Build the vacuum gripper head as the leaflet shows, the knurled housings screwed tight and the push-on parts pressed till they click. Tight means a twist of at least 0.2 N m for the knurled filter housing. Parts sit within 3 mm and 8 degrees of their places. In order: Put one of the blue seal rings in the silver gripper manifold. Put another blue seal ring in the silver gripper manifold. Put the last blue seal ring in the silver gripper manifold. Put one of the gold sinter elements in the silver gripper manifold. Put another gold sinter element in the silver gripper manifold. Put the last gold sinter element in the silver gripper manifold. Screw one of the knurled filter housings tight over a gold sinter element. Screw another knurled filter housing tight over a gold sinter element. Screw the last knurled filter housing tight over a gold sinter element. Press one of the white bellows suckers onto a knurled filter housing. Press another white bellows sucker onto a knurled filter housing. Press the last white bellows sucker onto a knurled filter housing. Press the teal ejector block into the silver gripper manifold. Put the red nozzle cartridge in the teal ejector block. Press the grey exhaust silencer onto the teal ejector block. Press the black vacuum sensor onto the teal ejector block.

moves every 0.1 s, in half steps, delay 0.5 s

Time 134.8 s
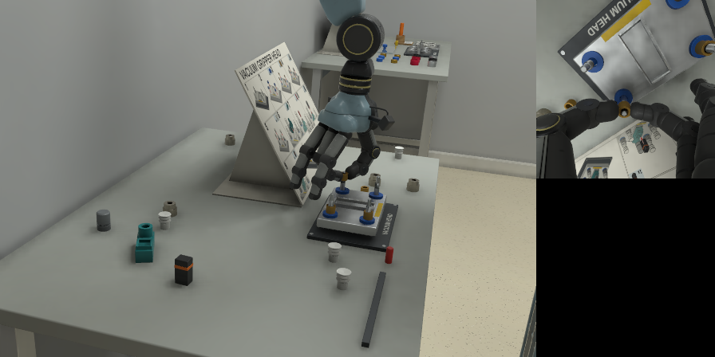C521 R541606535497600498417497444011t500480657i530594676m500514660r470595676e496433552

R500510500
R500510500
hold
R500502500
hold
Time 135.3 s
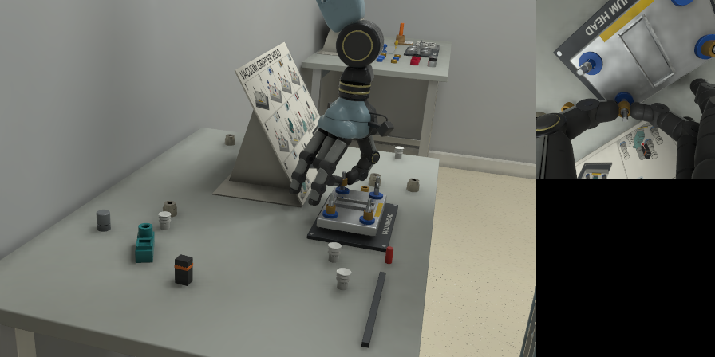C521 R541609535497600498417496444011t500480657i530594676m500514660r470595676e496436552

hold
Rt500503499m500495498
R500498500t500500499m500499500
Rt500499500m500501500
hold
R500498500t500499500m500500499
R500496500t500499500m500501499
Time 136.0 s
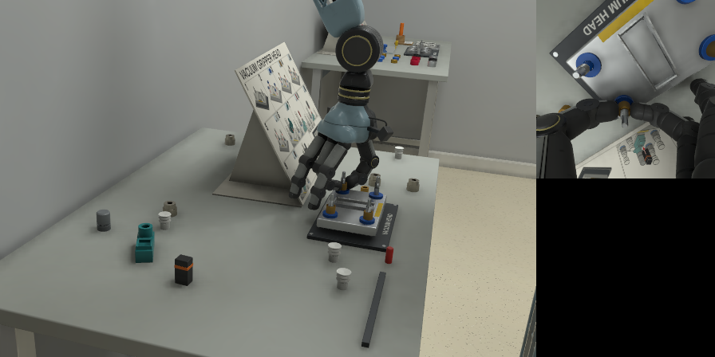C521 R541611535497600498417496444011t500480657i530594676m500515660r470595676e496438552

R500484500t500494500i500502499m500505499r500502499
R500472500t500493501i500515492m500508500r500515492e503470507
R500452500t500495500i500520489r500520489
R501436498t500499500i500520488m500503500r500520488
R501432498t500501500i500515489r500516489
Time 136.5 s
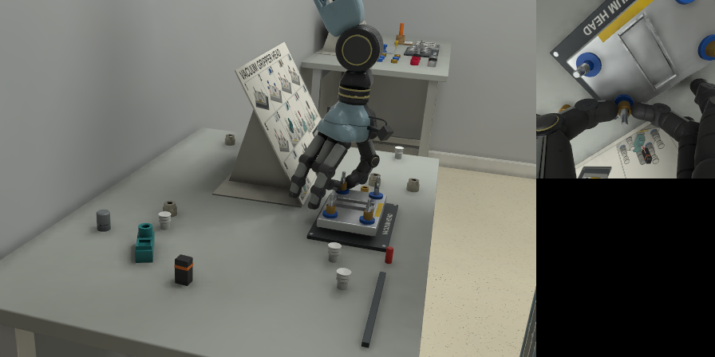C521 R541611535497600498417496444015t500478657i530594676m500517660r470595676e496437551

R501440498i500511492r500510492
R500464500i500507494r500506495
Rr500503497
Ri500502498
Rr500501499
